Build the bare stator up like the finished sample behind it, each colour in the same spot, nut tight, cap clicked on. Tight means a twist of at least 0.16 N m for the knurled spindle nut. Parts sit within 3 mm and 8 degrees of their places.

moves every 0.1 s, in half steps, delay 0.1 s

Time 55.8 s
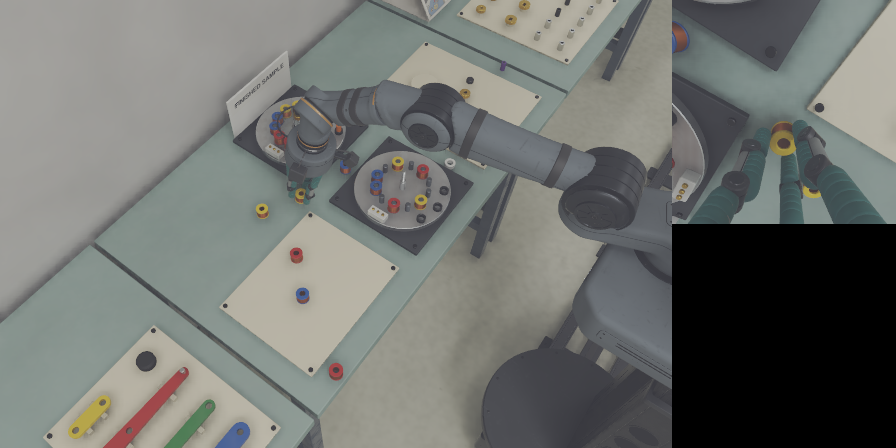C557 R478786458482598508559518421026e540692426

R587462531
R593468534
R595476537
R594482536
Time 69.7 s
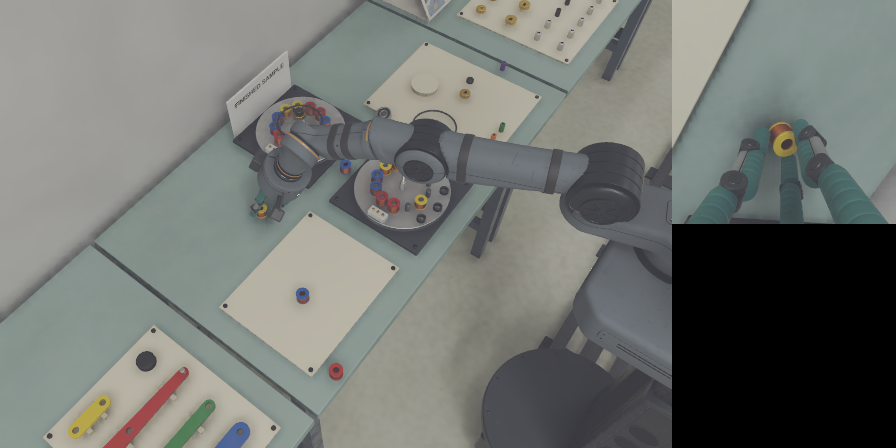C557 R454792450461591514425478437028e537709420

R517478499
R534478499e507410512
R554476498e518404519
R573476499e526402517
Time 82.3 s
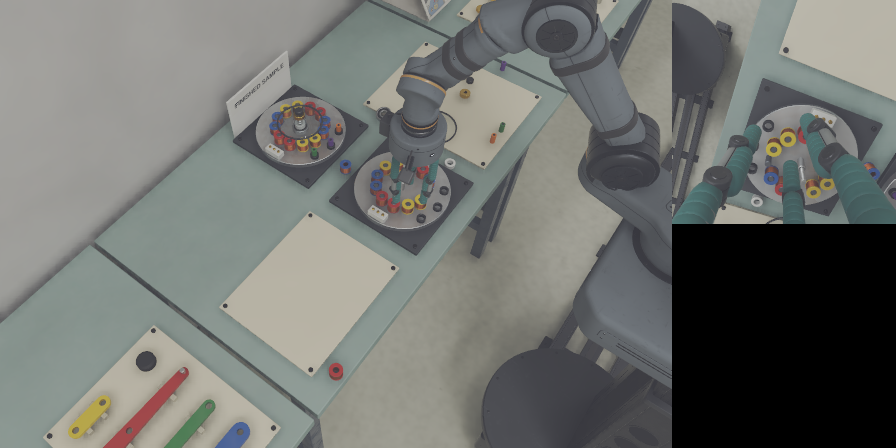C557 R533756432499600501411500455046e575642423

R452490403499480498500
R451496401500480500500
R452500403498480501500
R452506403498478501500
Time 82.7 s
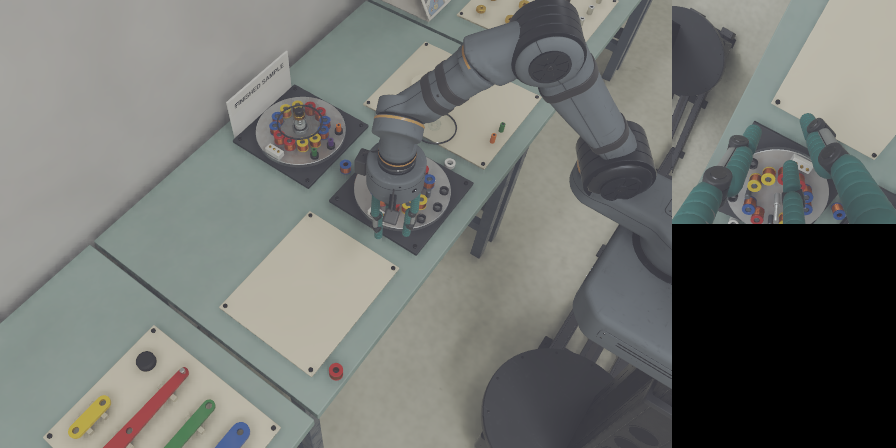C557 R522754410500600501419500442046e568642409

R452510403498478501500
R452516403500480500500
R453520405500480500500
R453526405498480501500
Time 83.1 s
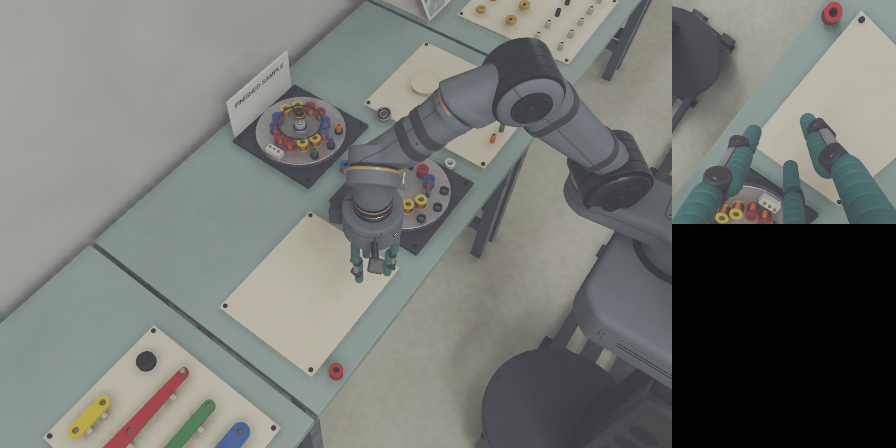C557 R512757388501600500429501429046e559647396

R453532407500480503500
R457542412500480503500
R458552416498478501500
R462564426498478501500
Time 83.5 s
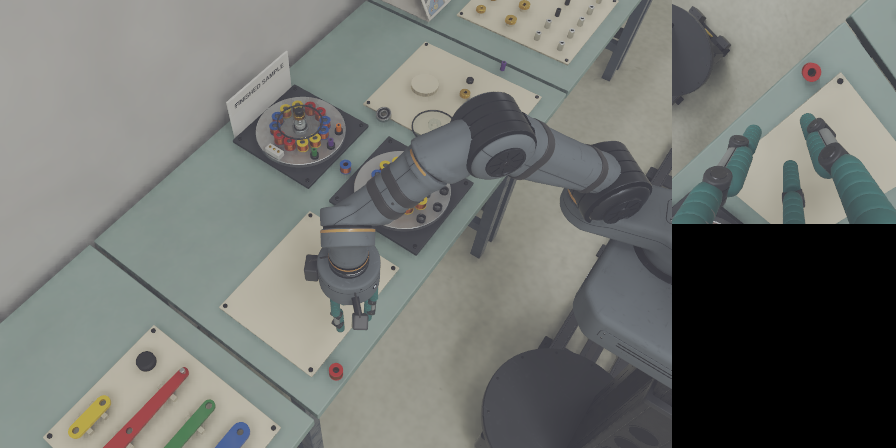C557 R502765368501600501441501419046e549656382

R468574439500480503500
R478572459498480504500
R487560477497480502500
R495540494498484501500
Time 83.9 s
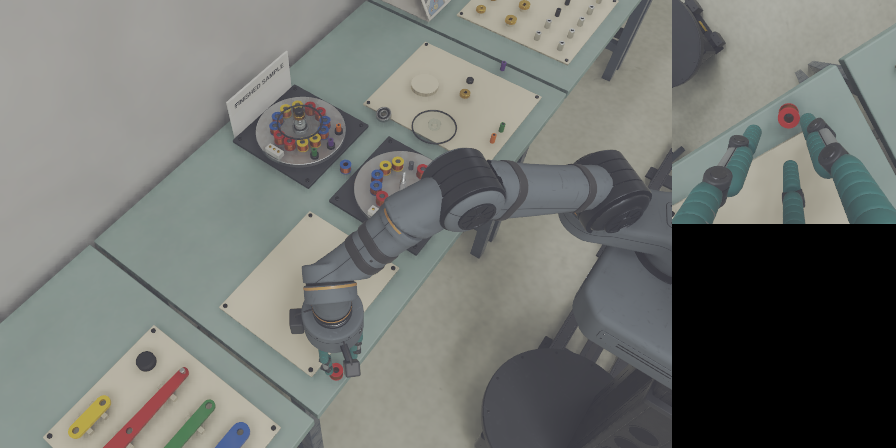C557 R497780356501600501455501411046e541670371

R497524500500488503500
R498510501
hold
hold
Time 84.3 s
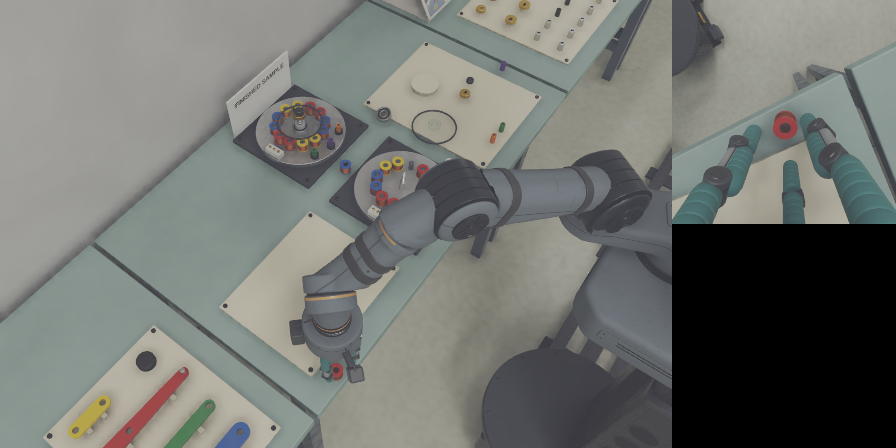C557 R496784355500600500461500408046e539674370

hold
R499514496
R499530493
R501536494
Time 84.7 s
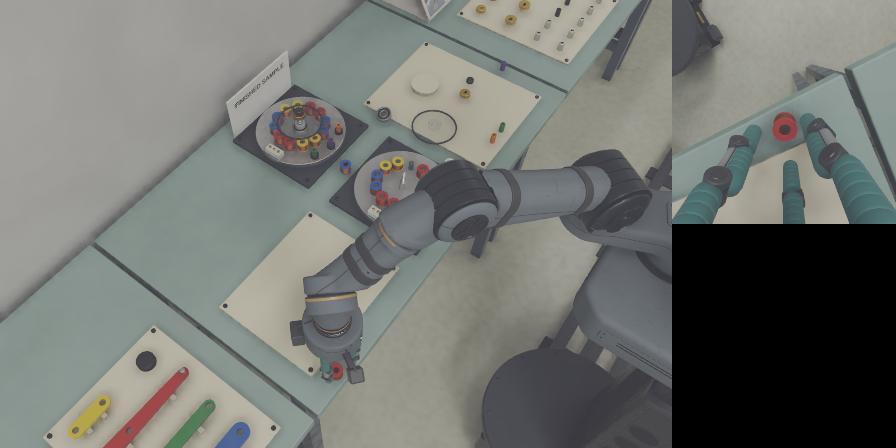C557 R496786355500600500461500408046e539675370

R499532498500500500471
R500520500
R500508500
hold
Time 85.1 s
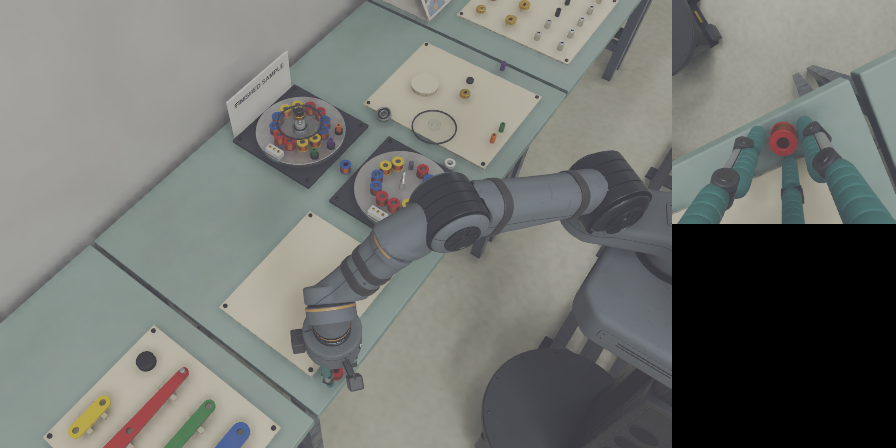C557 R496792354500600500461500408034e537679369

hold
hold
R500490500
R501480504
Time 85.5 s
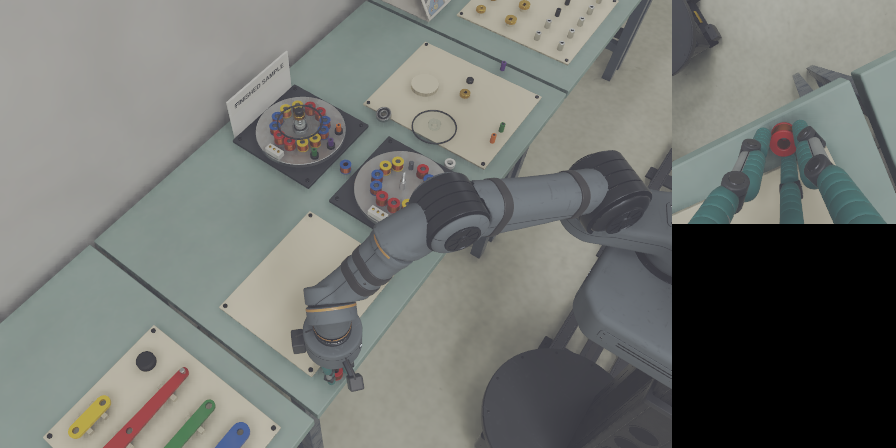C557 R496792354500600500461500408027e537680369

R508474519
R515470539
R524466563499500498500
R530462581
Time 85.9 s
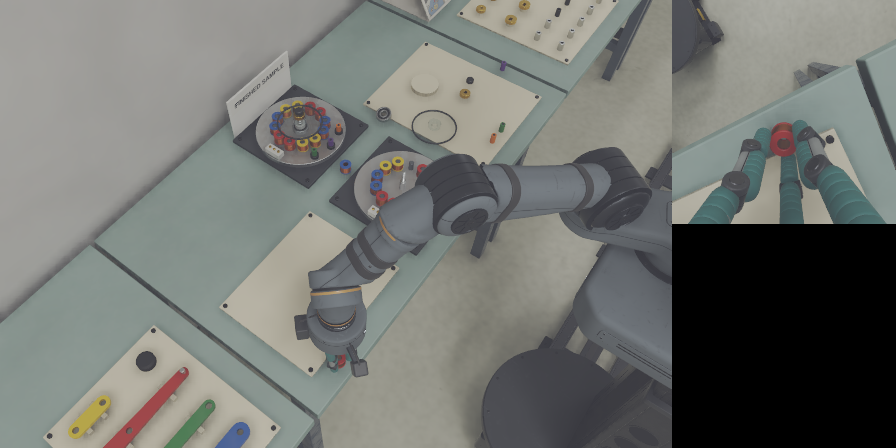C557 R498786360499600500461500408026e539674372

R533462591
R534464593
R534466595
R535468597
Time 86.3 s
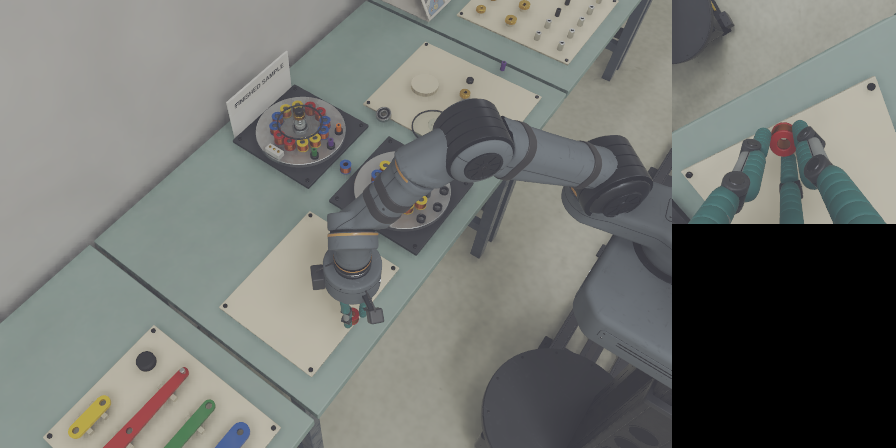C557 R505778380499600500461499408026e545663386

R535470597
R535470597
R535472597
R535474597
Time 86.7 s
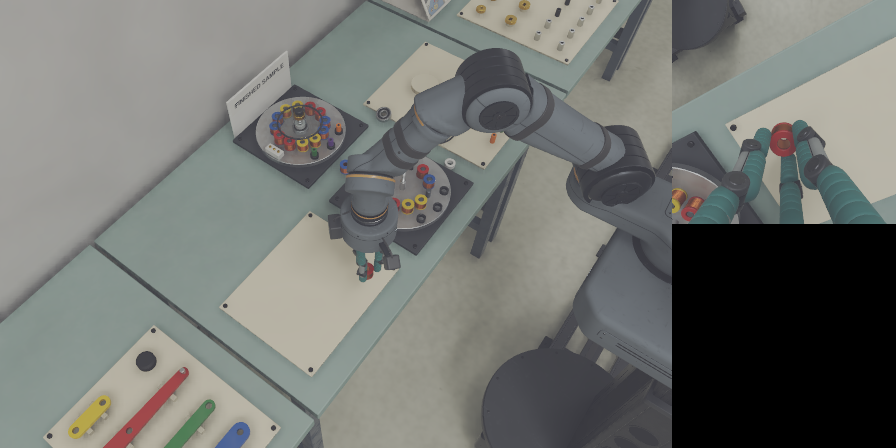C557 R513771402499600500462500408026e552655401

R536476598
R536478598
R536480598
R535482600
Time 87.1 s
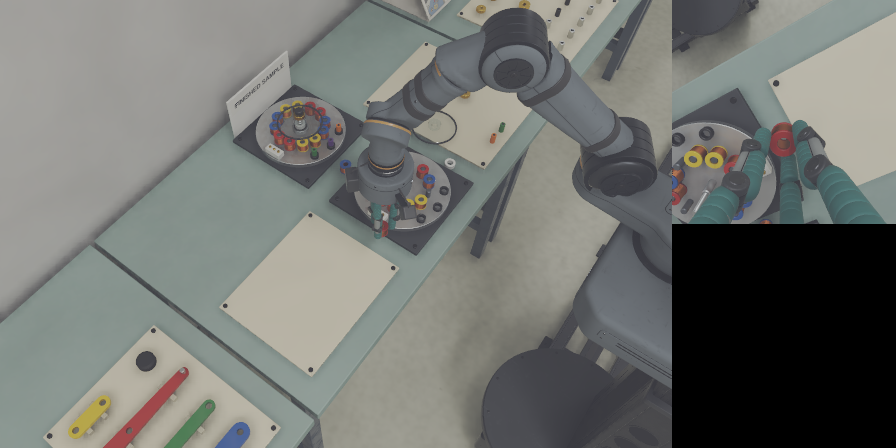C557 R521766424500600500462500408026e560651416

R536486598
R535488600500500500500
R535492600
R536498601
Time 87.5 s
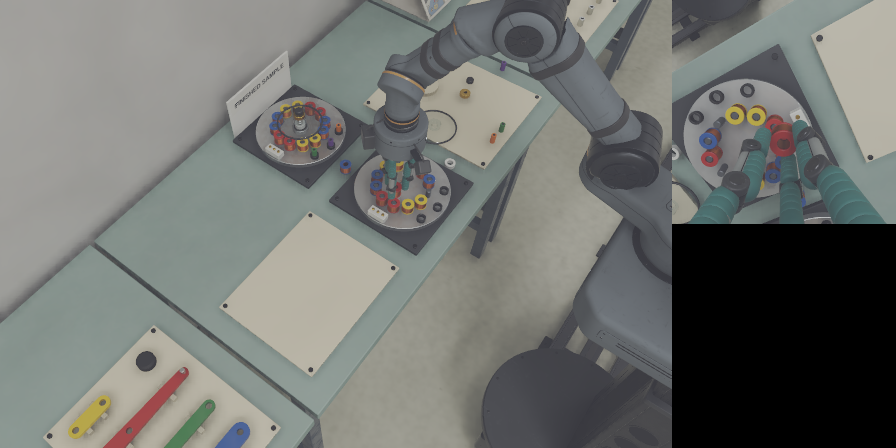C557 R529763446500600500462500408026e568649429

R538508600
R535518597
R532534589
R527548580
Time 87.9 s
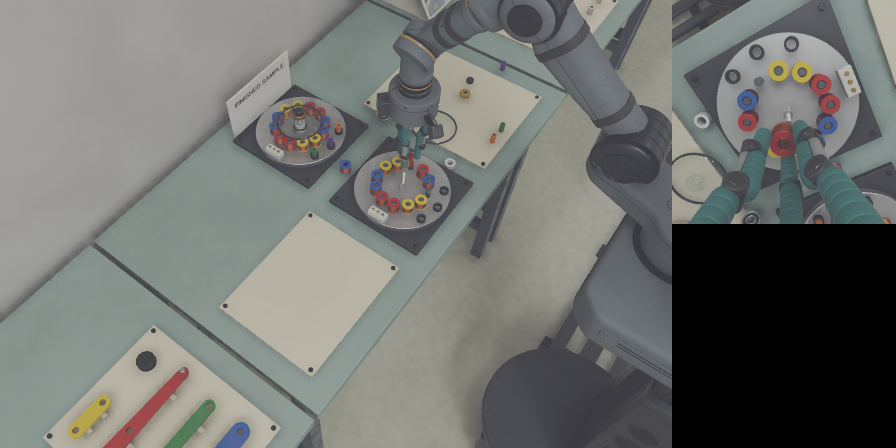C557 R537766468500600499462500408026e573652443

R519554556
R511552530
R504538512
R501522502
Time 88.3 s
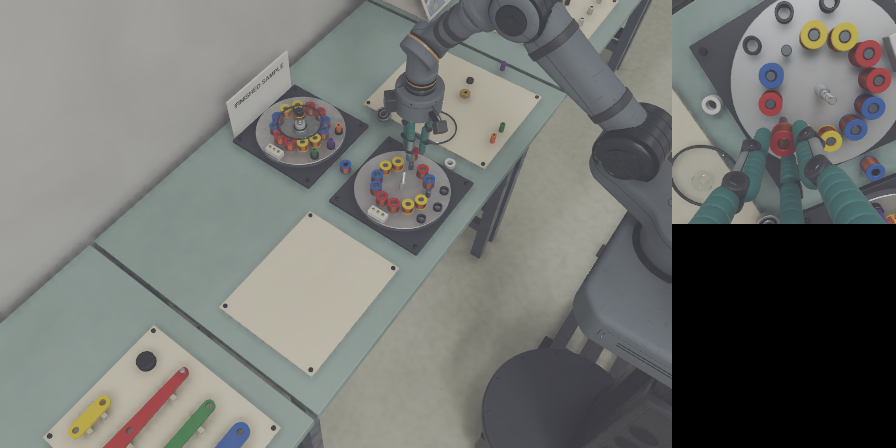C557 R541777478500600500462500408026e573661453

hold
R499502498
hold
hold
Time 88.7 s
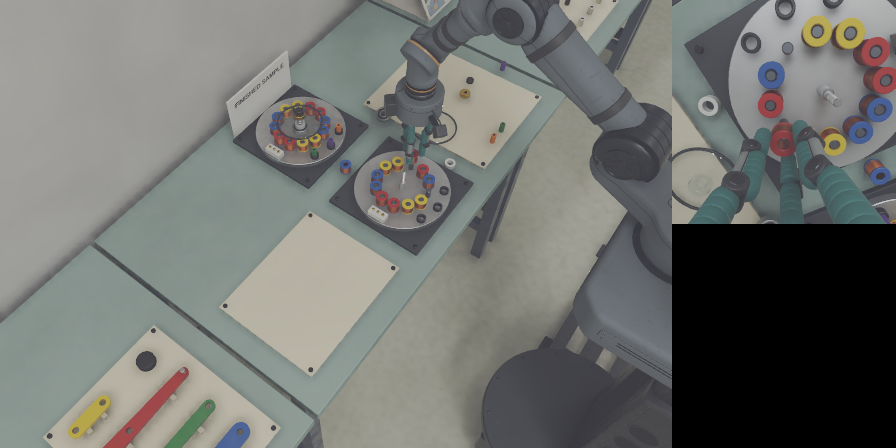C557 R540779479500600500462500408026e573663453

R500504497
R502510496
R500516497
R500518500
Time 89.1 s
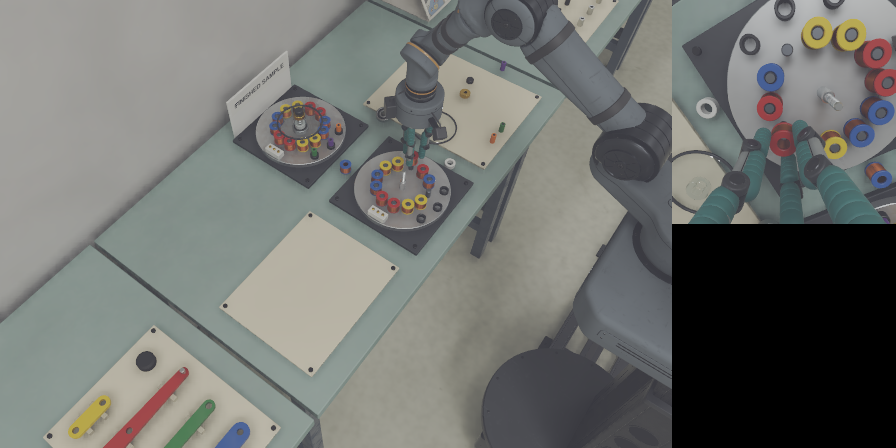C557 R541780478500600500461500408026e572663454

R500522500
R499526498
R499520498
R502514499500500500515
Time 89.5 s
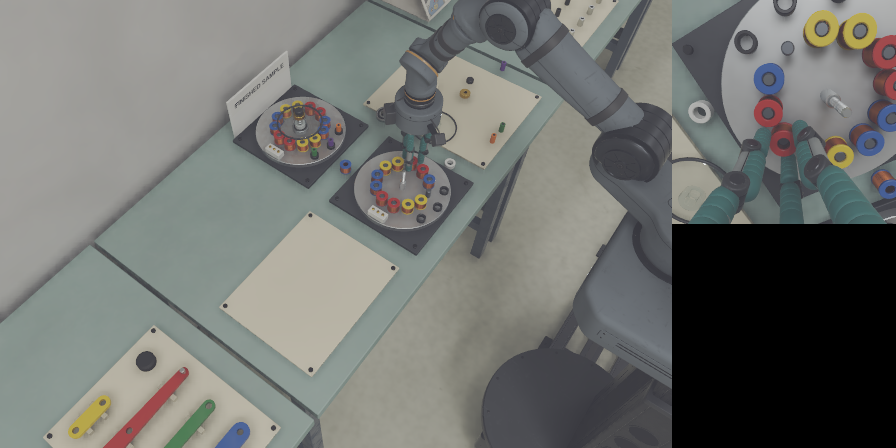C557 R541785478500600500461500408026e571667455

R502508499498500501509
R500502500
hold
hold
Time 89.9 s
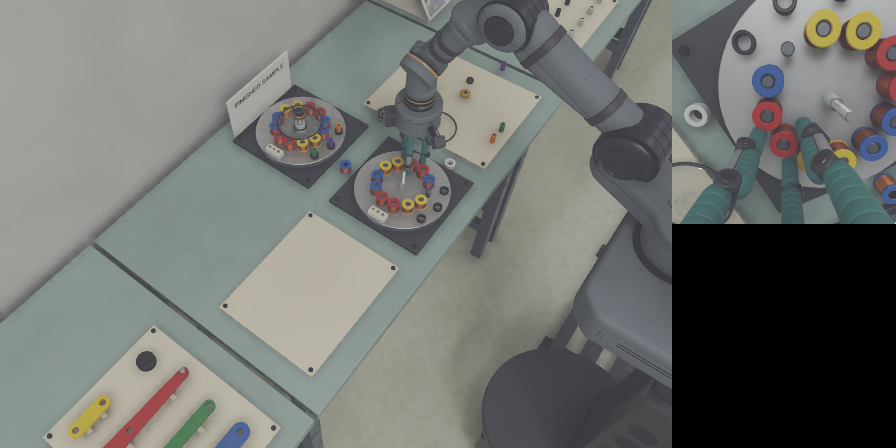C557 R541787478500600500462500408035e570668455

hold
R500484500
R496470501500500500503
R474466503502496499503
R445472505502490499503
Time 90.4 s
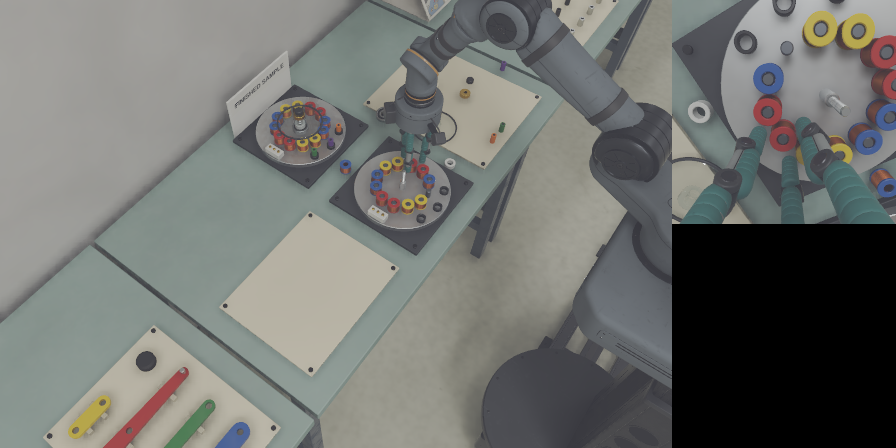C557 R540783478499600500461500408035e571666455

R415480508501486502503
R396490510501484502503
R390500512501484502503
R395510511502484503496
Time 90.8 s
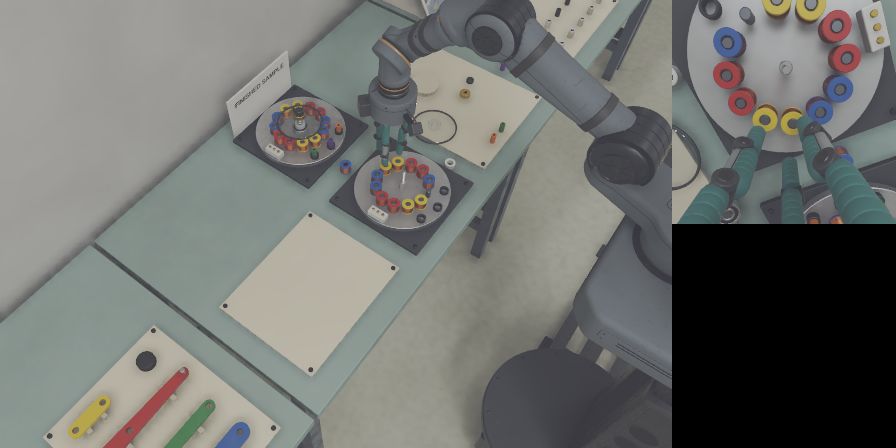C557 R523779480499600500471500404038e563672452

R413520509504484505500
R435526508505484503500
R459522506502488503500
R478516504502492503500
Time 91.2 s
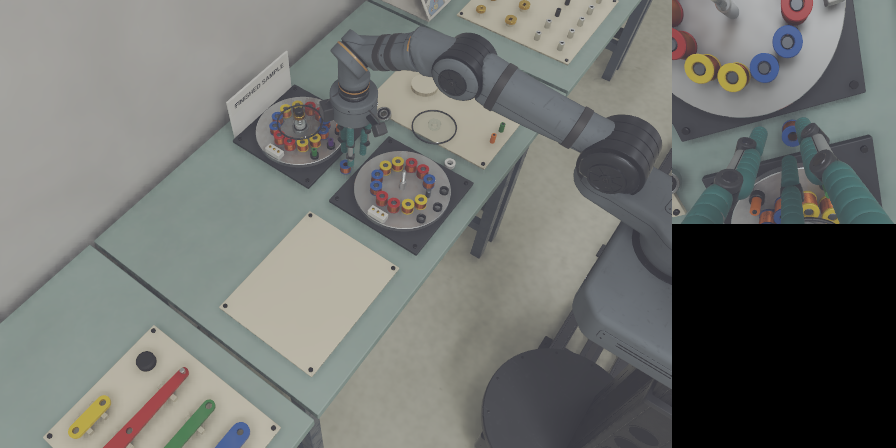C557 R505782481498600501482501402034e553691449

R491508505
R496502501501498502500
hold
R498500501
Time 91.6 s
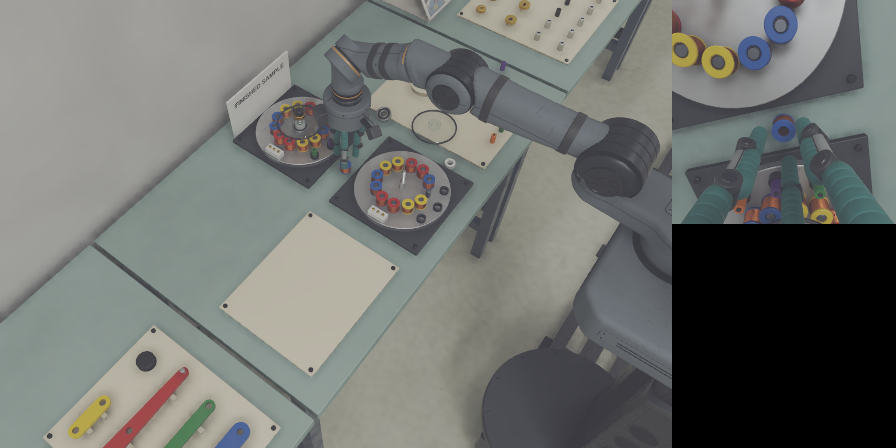C557 R502784482497600502486502401034e552696448

hold
R501502502
R500514500
R498528501
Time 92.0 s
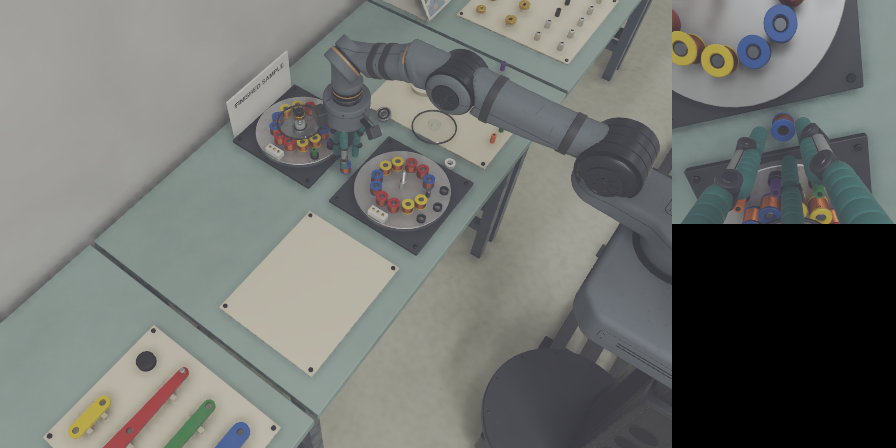C557 R502784482497600502486502401034e552697448

R498534501501500502500
R501532502501500502483
R501520502
R498510501
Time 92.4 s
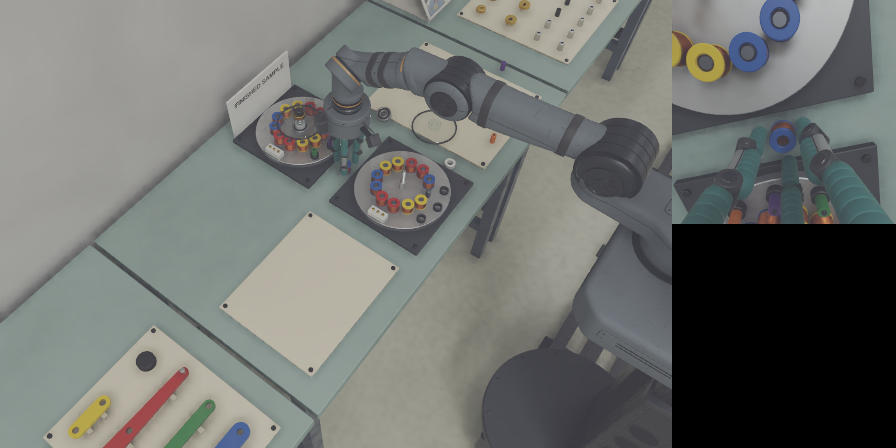C557 R502791482497600502486502401034e552701448

hold
hold
hold
hold
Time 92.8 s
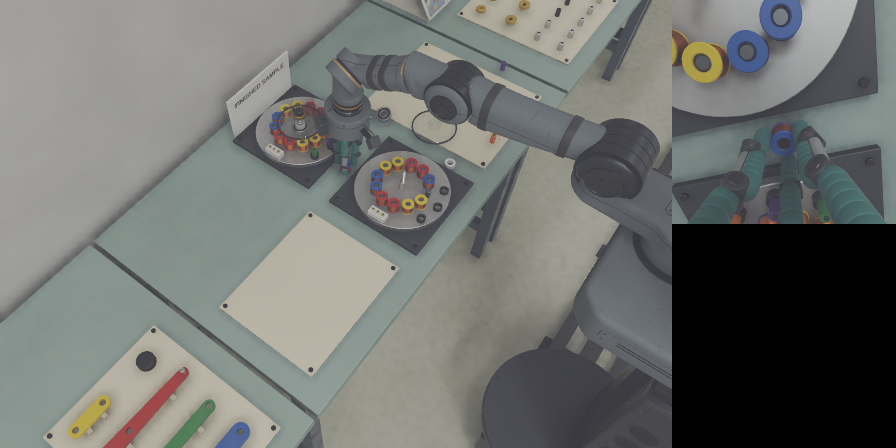C557 R502792482496600503486502401027e551703448

R500492500
R500480500
R506464498500496500500
R515450493500494500500
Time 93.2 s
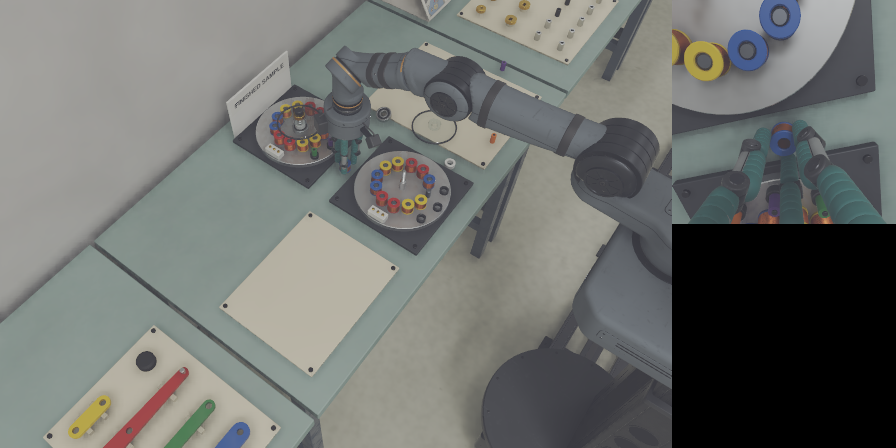C557 R502790482496600503486502401026e552700448

R533436484500492500500
R550432473499492498500e542392498
R567434465499492498500
R580440460496490498500
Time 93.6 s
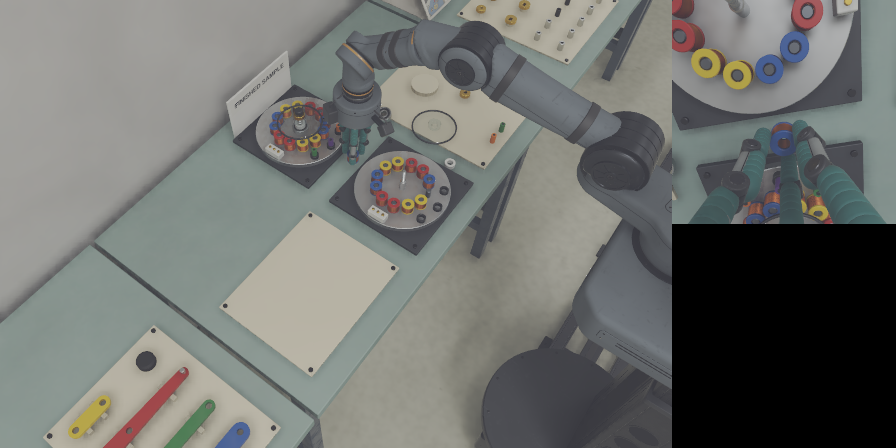C557 R508777479495600504492503400026e557679448

R585450456496490498500
R588460454498492497500
R591474451498492497500
R594488452498490497500
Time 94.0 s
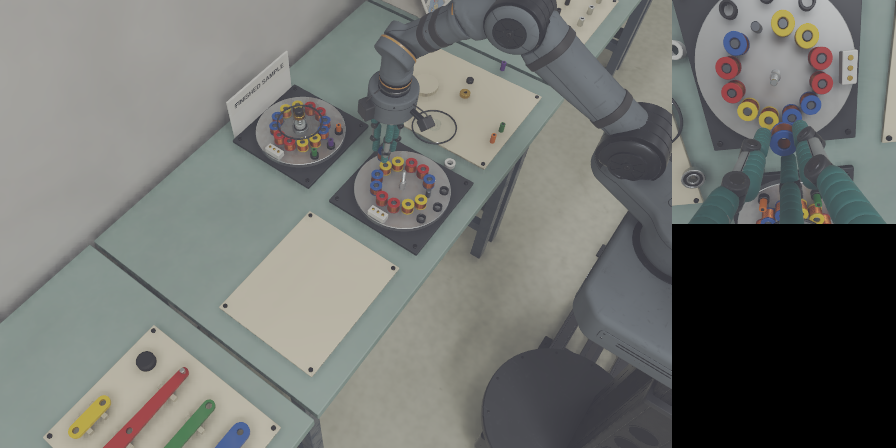C557 R526766470494600503499503400026e571658445

R590516455498490497500
R579540458498490497500
R553554471498490497500
R527554486498490497500
